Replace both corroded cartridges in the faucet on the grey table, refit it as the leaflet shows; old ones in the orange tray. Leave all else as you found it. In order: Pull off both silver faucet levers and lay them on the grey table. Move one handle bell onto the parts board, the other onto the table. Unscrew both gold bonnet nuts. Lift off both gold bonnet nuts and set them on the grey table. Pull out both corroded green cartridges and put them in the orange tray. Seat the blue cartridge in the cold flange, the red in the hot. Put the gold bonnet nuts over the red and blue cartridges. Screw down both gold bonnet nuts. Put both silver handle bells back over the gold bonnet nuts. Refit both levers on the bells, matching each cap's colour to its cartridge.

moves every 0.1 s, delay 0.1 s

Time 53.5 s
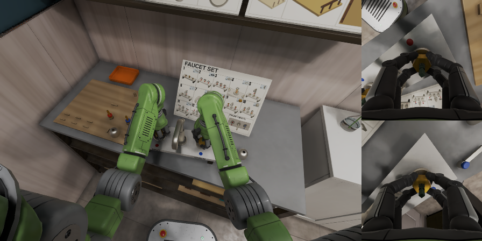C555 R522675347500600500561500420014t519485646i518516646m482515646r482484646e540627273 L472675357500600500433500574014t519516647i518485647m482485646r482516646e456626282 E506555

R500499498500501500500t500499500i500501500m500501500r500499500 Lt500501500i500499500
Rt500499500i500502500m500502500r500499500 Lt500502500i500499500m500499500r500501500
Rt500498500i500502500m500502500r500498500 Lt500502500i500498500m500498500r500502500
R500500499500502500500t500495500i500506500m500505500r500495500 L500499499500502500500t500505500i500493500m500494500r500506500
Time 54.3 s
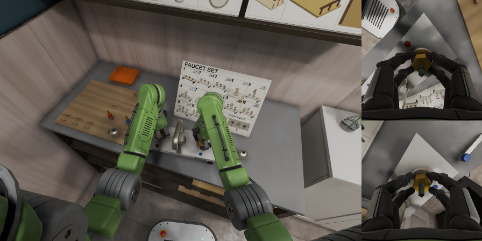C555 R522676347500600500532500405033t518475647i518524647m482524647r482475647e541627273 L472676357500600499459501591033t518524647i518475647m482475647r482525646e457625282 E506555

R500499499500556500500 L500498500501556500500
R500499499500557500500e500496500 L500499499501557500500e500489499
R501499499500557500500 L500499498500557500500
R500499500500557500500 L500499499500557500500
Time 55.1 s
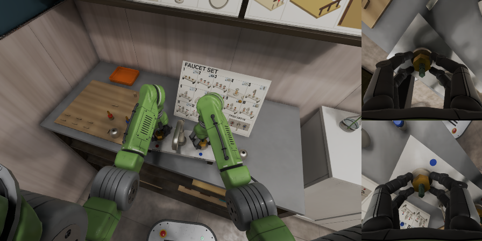C555 R522677347500600500402500480033t518475647i518524647m482524647r482475647e541621272 L472677357500600500595500530033t518524647i518475647m482475647r482525646e456618282 E506555

R500499499500557500500 L500499499500558500500
R500499499500557500500 L500499499500558499500
R500499499501558500500 L500499499500557499500
R500499499501554500500 L499499499501553500500
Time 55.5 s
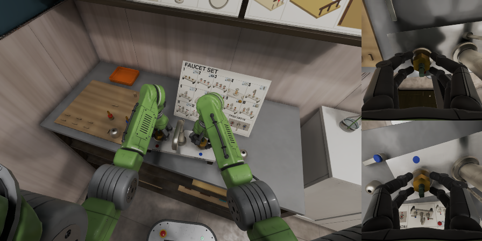C555 R522677347500600500420500561033t518475647i518524647m482524647r482475647e541617272 L472677357500600500585500448033t518524647i518475647m482475647r482525646e456615281 E506555

R500500499500534500500 L500499499500534500500
hold
R501499499
L500500499
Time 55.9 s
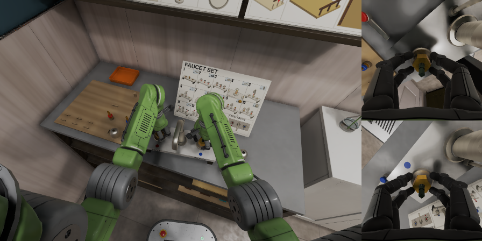C555 R522677347500600500442500581033t518475647i518524647m482524647r482475647e541616272 L472677357500600500566500425033t518524647i518475647m482475647r482525646e456614282 E506555

Rt500503500i500497500m500497500r500503500 Lt500497500i500504500m500503500r500498501
Rt500505500i500495500m500495500r500506500 Lt500495500i500506500m500505500r500496501
Rt500505500i500495500m500495500 L500499499501499500500t500495500i500506500m500505500r500495500
R500499499500499500500t500505500i500495500m500495500r500506500 L500499499501498500500t500495500i500506500m500506500r500494500
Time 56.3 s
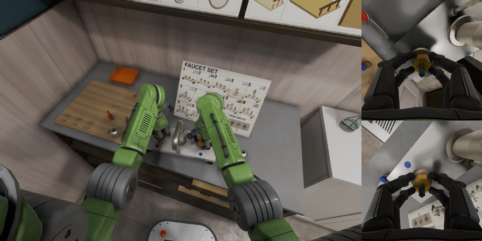C555 R522677347500600500442500581025t518480647i518520647m482520647r482480647e541616272 L472677357500600500566500425024t518520647i518480647m482479647r482521647e456614281 E506555

Rt500505500i500495500m500495500r500506500 Lt500495500i500506500m500505500r500494500
Rt500505500i500495500m500495500r500506500 Lt500495500i500506500m500506500r500494500
Rt500505500i500498500m500498500r500501500 Lt500500499i500502500m500506500r500494500
Rt500502499i500496498m500496498r500505498 Lt500496498i500506497m500504498r500495498
Rt500506497i500489496m500489496r500512495 Lt500492497i500512495m500510496r500490496
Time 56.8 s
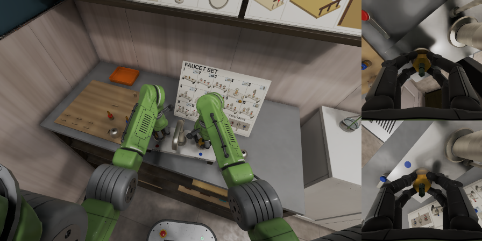C555 R522677347500600500441500581017t518484647i518517647m482517647r482483647e541616272 L472677357500600500567500426018t518517647i518484648m482484648r482516648e456614281 E506555

Rt500510495i500483493m500483493r500517493 Lt500490496i500514494m500512494r500487494
R500500499501499500500t500511495i500483493m500483493r500518492 L500499499500499500500t500491497i500513495m500512495r500488495
R500499498501491500500r500517493 L500499499500492500500
R500499498500481500500t500510496 L500499499500482500500
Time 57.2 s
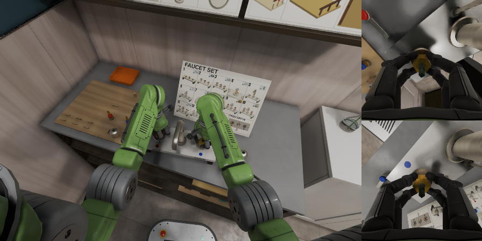C555 R522677347500600500439500580014t518486646i518516646m482515646r482485646e541616272 L472677357500600500569500427015t518516646i518485647m482485646r482515647e456614281 E506555

R500499499500464500500 L500499499500465500500
R500499499500450500500 L500499499500451500500
R500499498500444500500 L500499499500445500500
R500499498500442500500 L500499499500444500500t500490496i500515494m500514494r500486494e500504501
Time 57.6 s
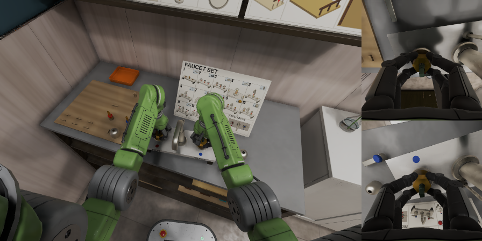C555 R522677347500600500403500523014t519486646i518516646m482515646r482485646e541619272 L472677357500600500599500486015t519516646i518485647m482485646r482515647e456617281 E506555

R500499499500442500500 L500499499500444500500t500489496i500517494m500515494r500484494
R500499498500442500500 L500499499500444500500t500488495i500517493m500516493r500484493
R500499498500442500500 L500499499500444500500
R500499498500442500500 L500499499500444500500
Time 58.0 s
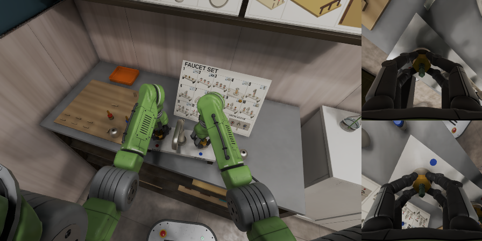C555 R522676347500600500419500441014t519486646i518515646m482515646r482485646e541622272 L472676357500600500577500564014t519515646i518485647m482485646r482515646e456619281 E506555

R500499498500442499500 L500498499500444501500t500489496i500517493
R500499498500442499500 L500498499500444500500
R500499498500442500500 L500499499500443500500
R500499498500443500500 L500499499500443500500
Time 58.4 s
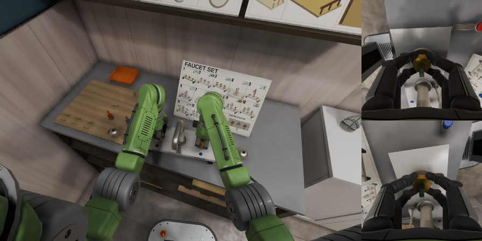C555 R522676347500600500492500400014t519485646i518515646m482515646r482485646e541625272 L472676357500600500505500600014t519515646i518485647m482485646r482515646e456623281 E506555

R500499498500443500500 L500499499500444500500
R500499498500446500500 L500499499500448500500
R500499498500466500500 L500499499500467500500
R500499498500487500500 L500499499500488500500
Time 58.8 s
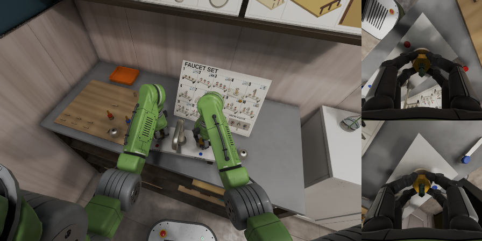C555 R522676347500600500559500419014t519485646i518515646m482515646r482485646e540627273 L472676357500600500439500580014t519515646i518485647m482485646r482515646e457626282 E506555

hold
Lt499490497i500515494m500514495r500487495
Rt500508497i500488495m500489496r500513495 Lt499494498i500509497m500508497r500492497
Rt500503499i500496499m500496499r500505499 Lt500498499i500503499m500503499r500497499
R500499498500502500500t500499500i500501500m500501500r500499500 Lt501500500i500500499m500500499r500501500
R500499498500501500500t500499500i500501500m500501500r500499500 Lt500501500i500499500m500499500r500501500
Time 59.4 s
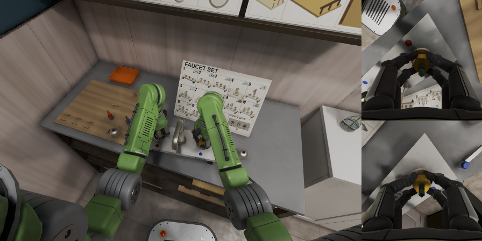C555 R522676347500600500560500420015t519485646i518516646m482515646r482484647e541627273 L472676357500600500438500579016t519516647i518484647m482484646r482516647e457626282 E506555

Rt500499500i500502500m500502500r500499500 Lt500502500i500499500m500499500r500502500
Rt500498500i500502500m500502500r500498500 Lt500503500i500498500m500498500r500502500
R500500499500502500500t500495500i500506500m500506500r500494500 L500499499500502500500t500506500i500494500m500495500r500506500
R500500499500510500500t499492500i500506500m500506500r500493499e500502501 L500499499500510500500t500506500i500492500m500493500r500507500
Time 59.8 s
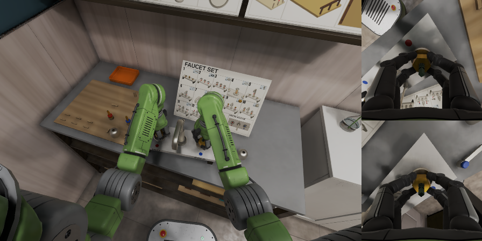C555 R522676347500600500560500420021t519482647i518518647m482518646r482481647e541627273 L472676357500600500439500579021t519519647i518482647m482482646r482518647e457626282 E506555

R500499499500521500500t499494500i500505500m500505500 L500499499500520500500i500494500m500495500
R500499499500536500500t500498500m500503500r500498500 L500500499500536500500i500497500
R500499499500550500500 L500499499500550500500
R501499499500556500500e500496500 L500499499500556500500e500489499
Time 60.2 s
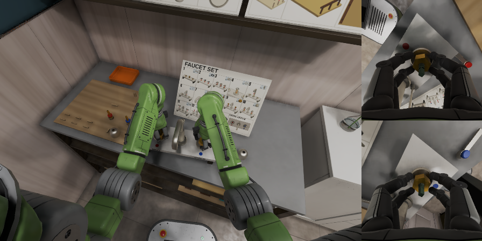C555 R522676347500600500533500405033t518475647i518524647m482523646r482475646e541626273 L472676357500600500465500594033t519524647i518475647m482476646r482524647e457624282 E506555

R500499499500557500500 L500499499500557500500
R500500499500557500500 L500499499500557500500
R500500499500557500500 L500500498500557500500
R500499500500558500500 L500499499501558499500
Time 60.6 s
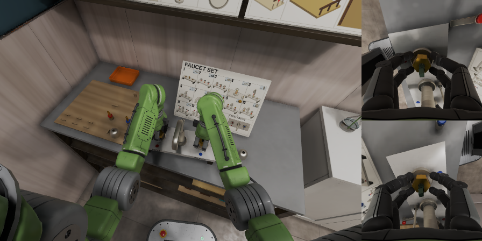C555 R522677347500600500443500418032t519476647i518524647m482524646r482476647e541624272 L472676357500600500556501583033t519524647i518475647m482476646r482525647e457620282 E506555

R500499499500558500500 L500499499500558499500
R501499498500557500500 L500499499500557500500
R500499499500557500500 L500499499501557500500
R500499500500557500500 L500499499501557500500
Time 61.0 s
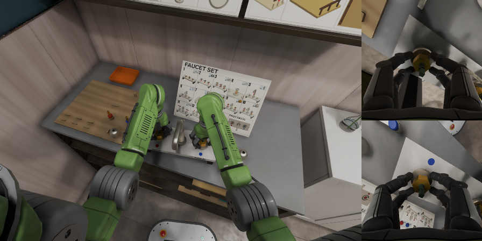C555 R522676347500600500401500490032t519476647i518524647m482524646r482476647e541620272 L472677357500600500599500512033t519524647i518475647m482476646r482525647e456617281 E506555

R500500499500557500500 L500499499500557500500
R500500499500558500500 L500499499500557500500
R500499499500554500500 L500499499500553500500
R500499499500533500500 L500500499500534500500
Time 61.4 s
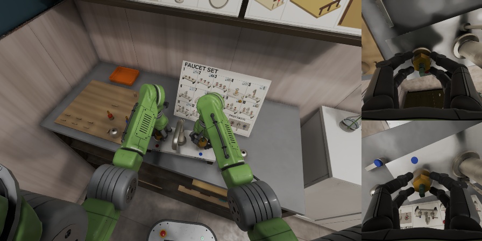C555 R522677347500600500427500568032t519476647i518524647m482524646r482476647e541616272 L472676357500600500575500434033t519524647i518475647m482476646r482525647e456614281 E506555

R500499499500512500500 L500500499500513500500
Re500501501 Le500496501
hold
hold
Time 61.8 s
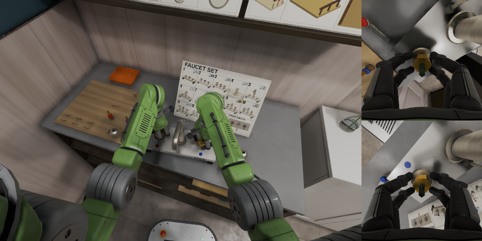C555 R522677347500600500442500581032t519476647i518524647m482524646r482476647e541616272 L472677357500600500560500420033t519524647i518475647m482476646r482525647e456613281 E506555

R501500498501499500500t500503500i500497500m500498500r500503500 Lt499497500i500504500m500503500r500497500
Rt500505500i500495500m500495500r500506500 L501499498500499500500t499495500i500506500m500505500r500495500
R500500499500499500500t500505500i500495500 Lt500495500i500506500r500495500
Rt500505500i500495500m500495500r500506500 L500499499500499500500t500495500i500506500m500505500r500495500
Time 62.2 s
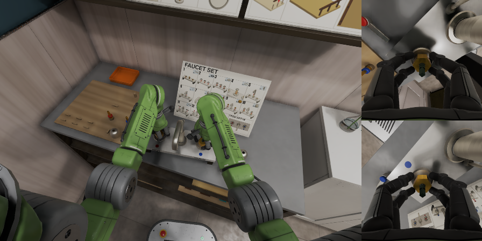C555 R522677347500600500441500581026t519479647i518521647m482521646r482479647e541616272 L472677357500600500561500421025t518520647i518479647m482479646r482521647e456613281 E506555

R500499499500499500500t500505500i500495500m500495500r500506500 Lt500495500i500506500m500505500r500495500
Rt500505500i500495500m500495500r500506500 L500500499500500500500t500495500i500506500m500505500r500495500
Rt500505500i500499500m500499500r500501500 Lt500500499i500501499m500505500r500495500
Rt500502499i500496499m500497499r500505498 Lt500497499i500505498m500503499r500497499
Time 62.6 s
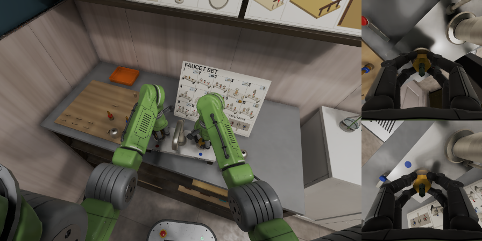C555 R522677347500600500440500580016t519485647i518518647m482518647r482484647e541616272 L472677357500600500561500421018t518517647i518483647m482483647r482516647e456613281 E506555

R500500499t500505497i500489496m500490496r500511495 Lt500492497i500511495m500509496r500491496
R500500499500499500500t500509495i500483493m500484493r500516493 L500499499500499500500t500490497i500515495m500512495r500488495
R500499499500493500500m500485494r500515494 L500499499500492500500
R500499499500485500500t499508497i500485494r500515494 L500499499500481500500
R500499499500472500500t499508497 L500499499500465500500i500513495
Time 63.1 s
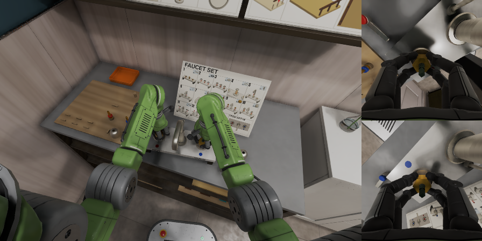C555 R522677347500600500437500577014t519486646i518516646m482516646r482485646e541617272 L472677357500600500565500424015t519515647i518485647m482484646r482515646e456613281 E506555

R500499499500461500500i500485494m500485495r500516494 L500499499500452500500
R500499499500456500500t500510496i500484493m500484494r500517493 L500499499501447500500
R500499499500455500500 L500499499500446500500t500489496i500515494m500514495r500487495
R500499499500455500500 L500499499500446500500t500488495i500517493m500516494r500485494
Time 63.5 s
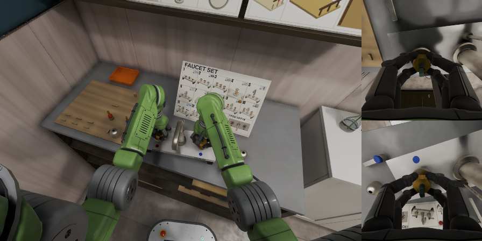C555 R522677347500600500404500528014t519486646i518516646m482516646r482485646e541619272 L472677357500600500599500487015t519515647i518485647m482484646r482515646e456617281 E506555

R500499499500455500500 L500499499500445501500m500516493
R500499498500455500500 L500499499500445501500
R500499498500455500500 L500499499500445500500
R500499498500455500500 L500499499500445500500i500518493
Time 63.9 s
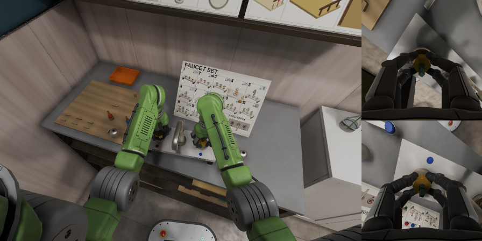C555 R522677347500600500405500470013t519486646i518516646m482516646r482485646e541621272 L472677357500600500584500555014t519515646i518485647m482485646r482515646e456620281 E506555

R500499498500455500500 L500499499500446500500
R500499498500454500500 L500499499500446500500
R500499498500454500500e499509502 L500499499500445500500e501504503
R500499498500455500500 L500499499500445500500
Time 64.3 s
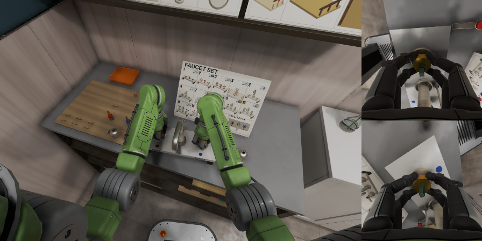C555 R522677347500600500451500413013t519486646i518515646m482515646r482485646e541624272 L472677357500600500508500600014t519515646i518485647m482485646r482515646e456623282 E506555

R500499498500455500500 L500498499500445500500
R500499498500455500500 L500499499500445500500
R500499498500455500500 L500499498500445500500
R500499498500455500500 L500499498500445500500
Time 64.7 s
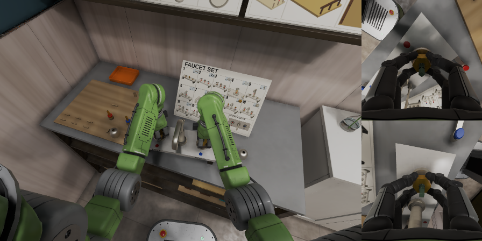C555 R522676347500600500507500400013t519486646i518515646m482515646r482485646e541626273 L472676357500600500441500581014t519515646i518485647m482485646r482515646e457625282 E506555

R500499498500455500500 L500499499500445500500
R500499498500454500500 L500498499500446500500
R500499498500457500500 L500498498500449500500
R500499498500473500500 L500499498500468500500
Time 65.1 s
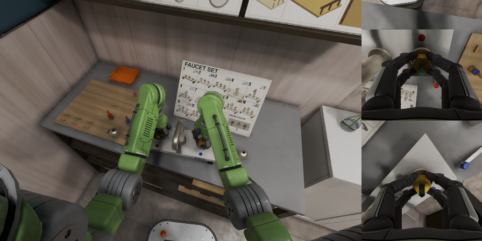C555 R522676347500600500568500427013t519486646i518515646m482515646r482485646e541628273 L472676357500600500401500512014t519515646i518485647m482485646r482515646e457628282 E506555

L500499498500488500500
Lt499490496i500515494m500513495r500487495
Lt499491497i501513495m501511496r501489496
Rt499507497i500488496m500489496r500514495 Lt500493497i500511496m500509496r500491496
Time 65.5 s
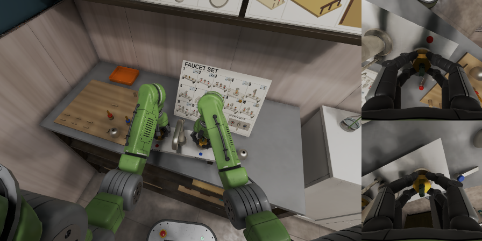C555 R522676347500600500584500445014t519486646i518516646m482515646r482485646e540629273 L472676357500600500401500483015t519515647i518485647m482485646r482515646e457629283 E506555

Rt500503499i500496499m500496499r500505499 Lt500497499i500504499m500503499r500497499
Rt500499500i500501500m500501500r500499500 L500499499501501500500t500501500i500499500m500499500r500501500
Rt500499500i500501500m500501500r500499500 Lt500501500i500499500r500501500
Rt500498500i500502500m500502500r500498500 L500499498500500500500t500502500i500499500m500499500r500501500
Rt500498500i500502500m500502500 Lt500502500i500498500m500498500r500502500
R500500499500502500500t500495500i500506500m500505500r500494500 L500499499500502500500t500505500i500494500m500494500r500505500
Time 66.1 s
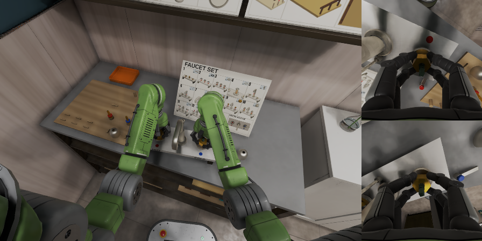C555 R522676347500600500583500445018t519483646i518518646m482517646r482482647e540629274 L472676357500600500401500484019t519517647i518483647m482483646r482517647e457630283 E506555

R500499499500508500500t499492500i500506500m500506500r500494500 L500499499500510500500t500506500i500493500m500492500r500508500
R501499499500515500500t499494500 L500499499500521500500m500495500r500506500
R501499499500528500500m500503500 L500499499500537500500i500497499r500503500
R500499499501539500500 L500499499500552500500
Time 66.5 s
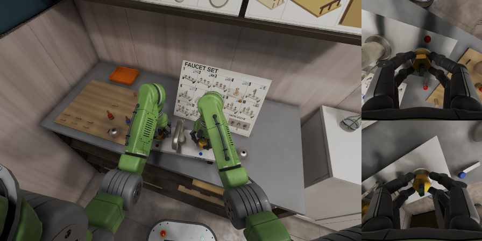C555 R522676347500600499573500432032t518476646i518524647m482523646r482476647e541628273 L472676357500600500400500506032t519524647i518476647m482476647r482524647e457628283 E506555

R500499499500544499500 L500500499500558500500
R500499499500545500500 L500500499500560500500
R500499499500546500500 L500499499500560500500
R500499499500546500500e500497500 L500499499500560500500e500488499
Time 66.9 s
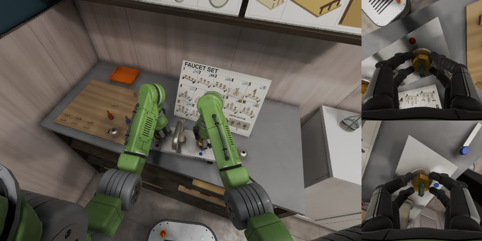C555 R522676347500600500516500401033t518475646i518524647m482524646r482476647e541625273 L472676357500600500440500580033t519524647i518475646m482476647r482525647e457625282 E506555

R500500499500545500500 L501499499500560500500
R500500499500545500500 L500499499501560500500
R500500498500545500500 L500500499501560500500
R500498499500545500500 L500499499500560500500
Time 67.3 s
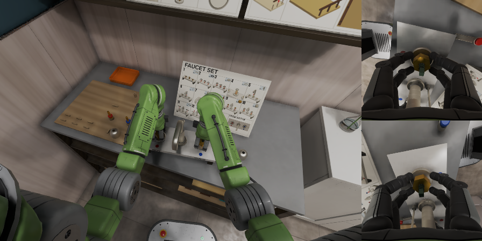C555 R522677347500600500458500409033t518475646i518524647m482524646r482476647e541625273 L472677357500600500513500599033t519524647i518475646m482476647r482525647e456623282 E506555

R500499499500545500500 L500499499500560500500
R500500499500545500500 L500499499500560500500
R500499499500545500500 L500499499500560500500
R500499499500545500500 L500499499500560500500
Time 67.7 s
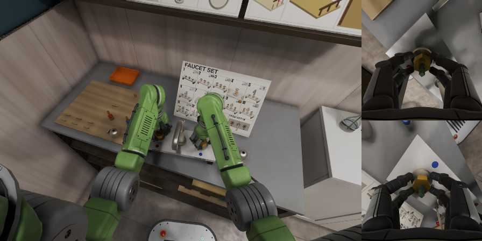C555 R522677347500600500407500462033t518475646i518524647m482524646r482476647e541621272 L472677357500600500591500542033t519524647i518475646m482476647r482525647e456618281 E506555

R500499499500546500500 L500499499500560500500
R500500499500545500500 L500499499500560500500
R500499499500545500500 L500499499500561500500
R501499499500542500500 L500500499500556500500
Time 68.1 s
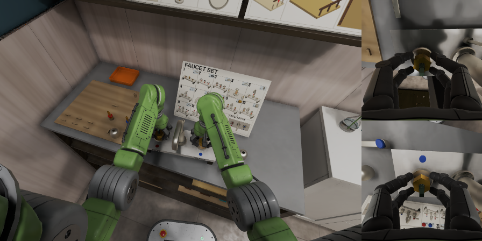C555 R522677347500600500404500528033t518475646i518524647m482524646r482476647e541618272 L472677357500600500590500456033t519524647i518475646m482476647r482525647e456615281 E506555

R500499499501527500500 L500499499500535500500
hold
R500499499500501500500 L500499499500502500500
hold
